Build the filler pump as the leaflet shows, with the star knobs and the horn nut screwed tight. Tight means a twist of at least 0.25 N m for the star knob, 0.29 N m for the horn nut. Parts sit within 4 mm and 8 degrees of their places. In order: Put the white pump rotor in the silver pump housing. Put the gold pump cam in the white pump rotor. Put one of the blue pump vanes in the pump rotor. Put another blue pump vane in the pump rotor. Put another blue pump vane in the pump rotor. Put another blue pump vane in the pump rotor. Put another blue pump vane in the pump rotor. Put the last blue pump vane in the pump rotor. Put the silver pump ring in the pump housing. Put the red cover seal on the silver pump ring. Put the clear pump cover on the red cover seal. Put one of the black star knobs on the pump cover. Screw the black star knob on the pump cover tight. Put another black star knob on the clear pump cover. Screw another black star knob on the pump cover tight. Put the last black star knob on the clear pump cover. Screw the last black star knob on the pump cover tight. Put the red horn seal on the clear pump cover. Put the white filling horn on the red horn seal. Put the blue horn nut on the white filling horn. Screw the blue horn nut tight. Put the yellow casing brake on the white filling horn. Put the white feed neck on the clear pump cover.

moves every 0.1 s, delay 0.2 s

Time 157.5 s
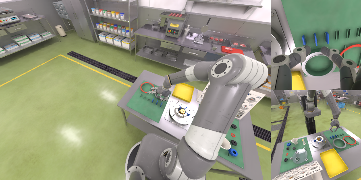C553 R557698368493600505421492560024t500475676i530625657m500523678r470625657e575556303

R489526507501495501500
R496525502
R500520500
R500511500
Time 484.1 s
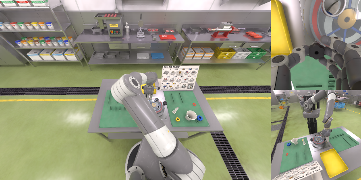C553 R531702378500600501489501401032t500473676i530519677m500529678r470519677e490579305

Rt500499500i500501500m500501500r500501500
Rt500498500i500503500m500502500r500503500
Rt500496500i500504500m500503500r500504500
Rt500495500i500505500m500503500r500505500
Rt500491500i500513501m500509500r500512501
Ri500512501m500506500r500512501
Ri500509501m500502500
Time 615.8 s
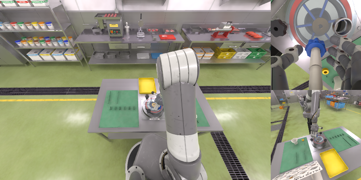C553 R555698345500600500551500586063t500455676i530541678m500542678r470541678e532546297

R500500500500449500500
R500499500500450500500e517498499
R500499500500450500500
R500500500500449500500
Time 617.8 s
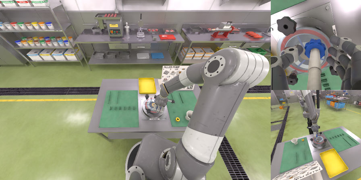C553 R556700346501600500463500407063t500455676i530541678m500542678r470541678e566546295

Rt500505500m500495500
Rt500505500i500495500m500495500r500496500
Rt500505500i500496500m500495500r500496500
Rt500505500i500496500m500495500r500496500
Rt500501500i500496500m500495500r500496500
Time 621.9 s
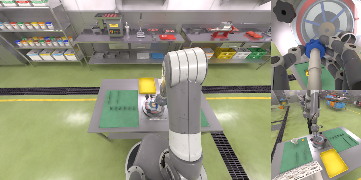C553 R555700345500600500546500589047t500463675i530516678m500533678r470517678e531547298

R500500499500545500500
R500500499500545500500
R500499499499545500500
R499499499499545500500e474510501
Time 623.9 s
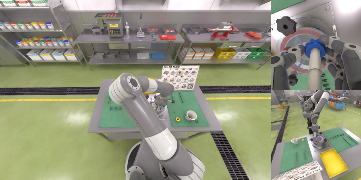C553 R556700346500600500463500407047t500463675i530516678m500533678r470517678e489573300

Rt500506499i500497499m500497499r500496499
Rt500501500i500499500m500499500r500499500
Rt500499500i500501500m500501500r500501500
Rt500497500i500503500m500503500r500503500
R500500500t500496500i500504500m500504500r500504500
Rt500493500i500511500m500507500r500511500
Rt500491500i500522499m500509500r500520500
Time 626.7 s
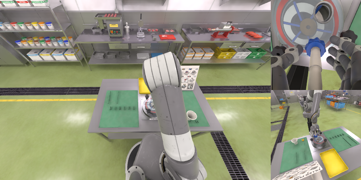C553 R555699345500600500594500534063t500456676i530541678m500542678r470541678e521550298

R500499500500449500500
R499499500500450500500
R499500500500450500500
R500500499499450500500
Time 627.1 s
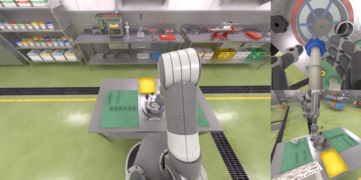C553 R555699345500600500542500591063t500456676i530541678m500542678r470541678e532546297

R501500500499450500500
R500500500500450501500e518497499
R499500500500449501500
R499500499500449500500
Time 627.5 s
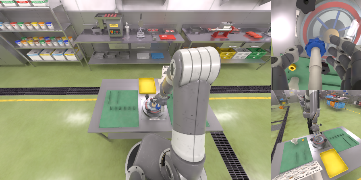C553 R556699345500600500467500594063t500456676i530541678m500542678r470541678e540545297

R500499499500450500500
R500499499500450500500
R500499500500450500500
R500500500500450500500
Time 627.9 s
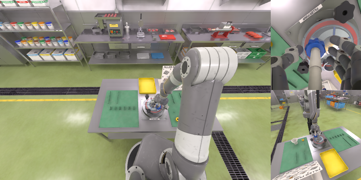C553 R556699345500600500410500543063t500456676i530541678m500542678r470541678e549544296

R501500500500449500500
R501500499500449500500
R500500500500450500500e515502499
R500501500500450500500
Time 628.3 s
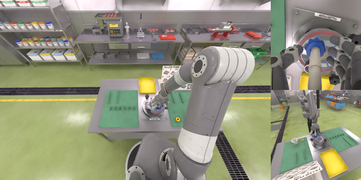C553 R556699346500600500406500466063t500456676i530541678m500542678r470541678e557544295

R500502500500451500500
R501502500500460500500
R501502500500472500500
R500501500500485500500
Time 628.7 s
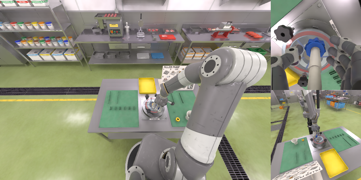C553 R556699346501600500451501413063t500456676i530541678m500542678r470541678e564545295

hold
hold
Rt500504500i500496500m500496500r500495500
Rt500505500i500495500m500495500
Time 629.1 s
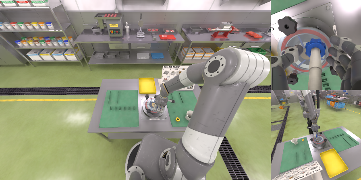C553 R556699346501600500463501407063t500456676i530541678m500542678r470541678e565545295

Rt500505500i500495500m500495500r500494500
Rt500505500i500495500m500495500r500494500
Rt500505500i500495500m500495500r500494500
Rt500505500i500495500m500495500r500494500
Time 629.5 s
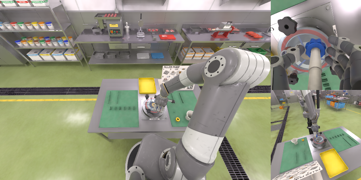C553 R556699346501600500463501407052t500461676i530536678m500537678r470535679e565545295

Rt500499500i500495500m500499500r500494500
Rt500499500i500495500r500494500
Ri500495500r500494500
Ri500495500r500494500
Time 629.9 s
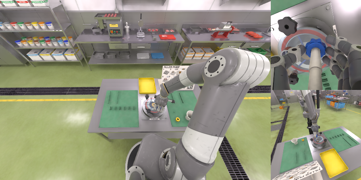C553 R556699346501600500463501407050t500461676i530530678m500535678r470528678e565545295

Ri500495500r500494500
Ri500495500r500494500
Ri500495500r500494500
Ri500495500r500494500
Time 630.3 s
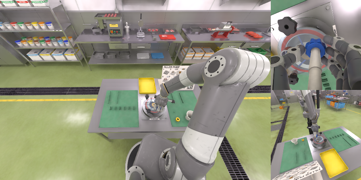C553 R556699346501600500463501407050t500461676i530524678m500535678r470521679e565545295

Ri500495500r500499499
Ri500495500
Ri500495500
Rt500501500i500499500r500498500
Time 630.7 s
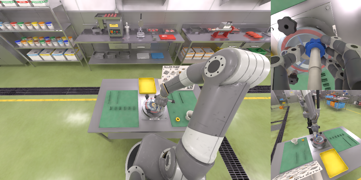C553 R556699346500600500463501407050t500461676i530519678m500535678r470519678e565545295

R500500500500501500500t500505499i500498499m500497499r500496499
R500500500500509500500t500509498i500496498m500495499r500494498
R500500500500519500500t500509498
R500500500500531500500t500509498m500495499r500494498e487498502
R499500500500540500500t500509498i500496498
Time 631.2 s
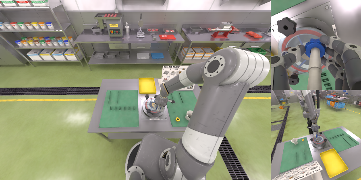C553 R556699346501600500454500411048t500462676i530517678m500534678r470518678e564545295

R499500500500544500500t500511498i500495498m500495499r500494498
R499500500500545500500t500512497m500494499r500493498
R500500500500545500500
R500500500500545500500
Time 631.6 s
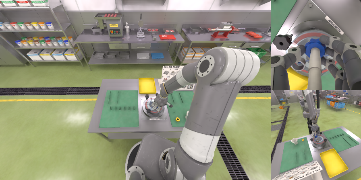C553 R556700346500600500411500454047t500463676i530517678m500533678r470518678e557545296

R500500500500545500500e481500501
R500500500500545500500
R500500500500545500500
R500500500500546500500
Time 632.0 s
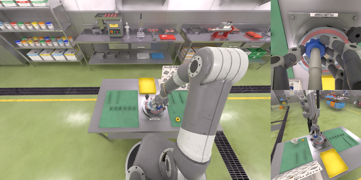C553 R556700345500600500402500521047t500463675i530517678m500533678r470518678e550545297

R500500500500545500500
R500500500500545500500
R500500500500545500500
R500500499500545500500
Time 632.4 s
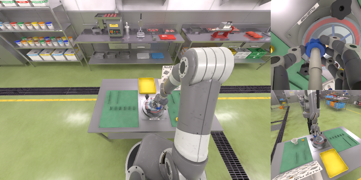C553 R556700345500600500439500579047t500463675i530517678m500533678r470518678e543545297

R500500500500545500500e479504502
R500500500499545500500
R500500500500545500500
R500500500500544500500
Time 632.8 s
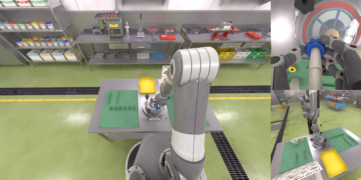C553 R555700345500600500505500600047t500463675i530517678m500533678r470518678e535546298

R500500500500536500500
R500500500500526500500
R500500500500514500500
hold
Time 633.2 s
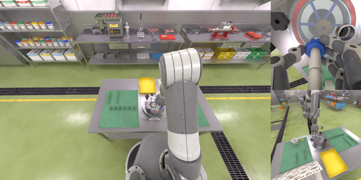C553 R555700345500600500561500580047t500463675i530517678m500533678r470518678e529548298

hold
R500500499500510500500
R500500499500521500500
R500500499499532500500
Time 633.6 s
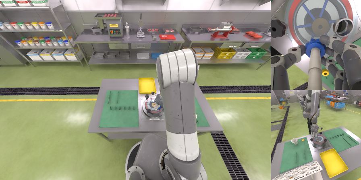C553 R555700345500600500568500573047t500463675i530517678m500533678r470518678e527548298

R500500499499541500500e477509501
R500500499500545500500
R500500499500545500500
R500500498500545500500
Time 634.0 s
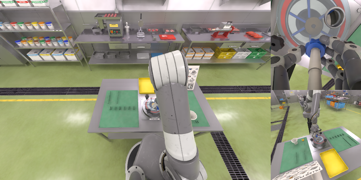C553 R555700345500600500596500528047t500463675i530517678m500534678r470518678e519551299

R500500498500545500500
R500500499500545500500
R500500499500544500500e474515501
R499500499500535500500
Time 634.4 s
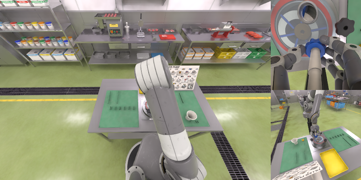C553 R555700346500600500592500460047t500463675i530517678m500534678r470518678e510556299

R499500499500525500500
R500500499500513500500
R500500500500504500500
hold
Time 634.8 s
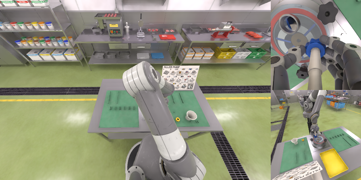C553 R555700346500600500564500423047t500463675i530517678m500534678r470518678e503560299

hold
R500500500500509500500
R500500499500520500500
R499500499500532500500
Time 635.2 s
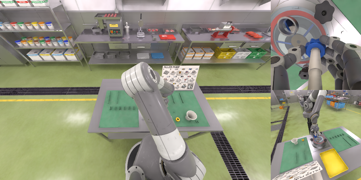C553 R555700346500600500560500420047t500463675i530517678m500534678r470518678e502561300

R499500499500541500500
R499500499500545500500
R499500500500545500500
R499500500500545500500
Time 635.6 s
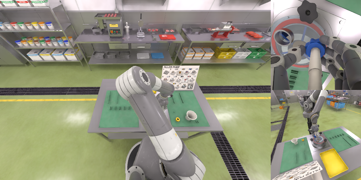C553 R555700346500600500511500401047t500463675i530517678m500534678r470518678e494568300

R500500500500544500500
R500500500500536500500
R499499500500525500500
R499499499500513500500
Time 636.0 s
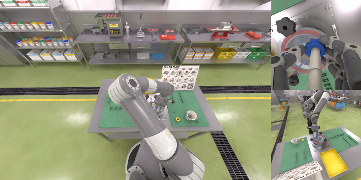C553 R556700346500600500447500415047t500463675i530517678m500534678r470518678e487577300

hold
hold
R500499500500500500500t500509498i500497499m500495499r500495498
Rt500503500i500499500m500498500r500498500
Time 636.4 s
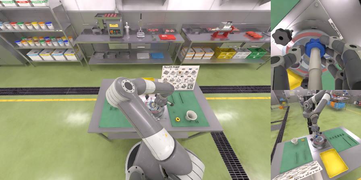C553 R556700346500600500433500426047t500463675i530517678m500533678r470518678e485578300

Rt500499500i500501500m500501500r500501500
Rt500498500i500502500m500502500r500502500
Rt500497500i500504500m500503500r500503500
Rt500496500i500504500m500504500r500504500
Rt500489500i500514500m500510500r500519500
Rt500492500i500521500m500507500r500519500
Rt500497500m500502500r500516499
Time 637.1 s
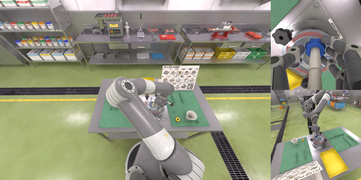C553 R556700346500600500433500426055t500459676i530521678m500538678r470522679e485578300

Rt500502500m500499500
Rt500504500
Rt500503500
hold
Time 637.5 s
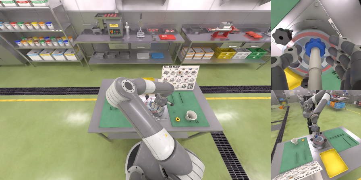C553 R556700346500600500433500425064t500454676i530541678m500542678r470541678e485578300

hold
R500500499500490500500
R500499499500478500500
R501497500500467500500
R501496500500458500500e515480498
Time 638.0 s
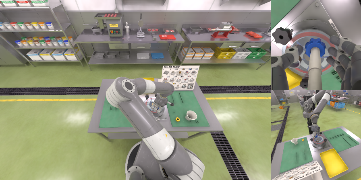C553 R556700346500600500442500419062t500456676i530541678m500542678r470541678e487576299

R500497500500454500500
R500499500500453500500
R501499500500453500500
R501499500500453500500
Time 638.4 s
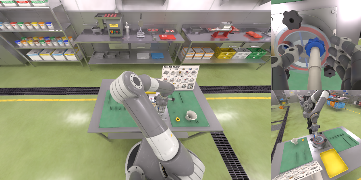C553 R555699346500600500502500400062t500456676i530541678m500542678r470541678e495566299

R501499500500453500500
R500499500500453500500
R500500500500453501500
R500500500500454501500
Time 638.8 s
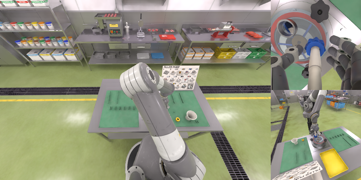C553 R555699346500600500568500427062t500456676i530541678m500542678r470541678e506558298

R500499501500454500500e520488500
R500499501500453500500
R500500500500453500500
R501500500500454500500
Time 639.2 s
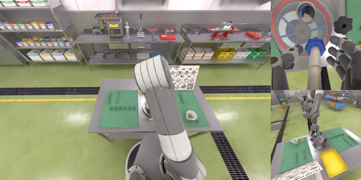C553 R554699346500600500600500491062t500456676i530541678m500542678r470541678e516552299

R501499500500454500500
R500499500500453500500
R499500500500453500500
R500500500500454500500e518496499
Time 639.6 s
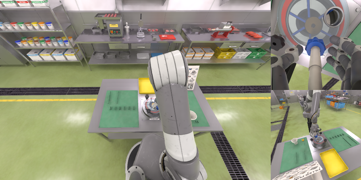C553 R555699345500600500581500559062t500456676i530541678m500542678r470541678e526548298

R500500500499454501500
R499500500499453500500
R500500500500454500500
R500500499500454500500
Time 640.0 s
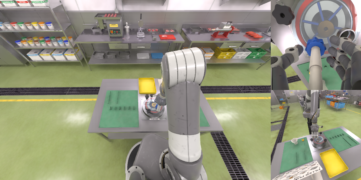C553 R555699345500600500521500598062t500456676i530541678m500542678r470541678e535546297

R500501499500453500500
R500502500500455501500
R500502500500464501500
R500502500500474500500e506501501
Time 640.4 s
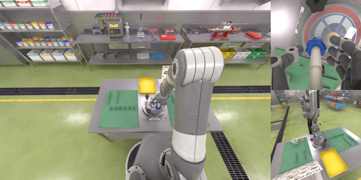C553 R556699345500600500451500587062t500456676i530541678m500542678r470541678e544545297

R499501500500487500500
hold
R500500500500500500500
hold
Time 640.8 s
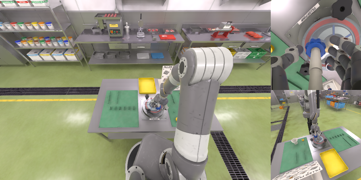C553 R556700345500600500425500567062t500456676i530541678m500542678r470541678e546545297

Rt500504500i500496500m500496500r500496500
Rt500505500i500495500m500495500r500495500
Rt500505500i500495500m500495500
Rt500505500i500495500m500495500r500495500
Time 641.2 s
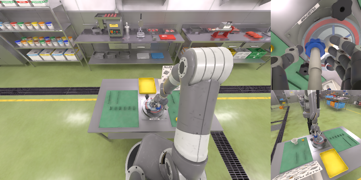C553 R556700345500600500425500567059t500457676i530540678m500540678r470540678e545545297

Rt500505500i500495500m500494500r500495500
Rt500501500i500495500m500494500r500495500
Ri500495500m500494500r500495500
Rt500499500i500495500m500500499r500496500
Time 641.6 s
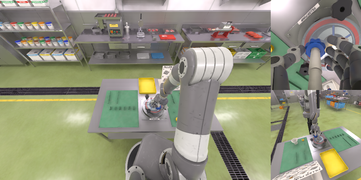C553 R556700345500600500425500567049t500462676i530533678m500534678r470534678e545545297

Ri500495500r500496500
Ri500495500r500496500
Ri500495500r500496500
Ri500495500r500496500
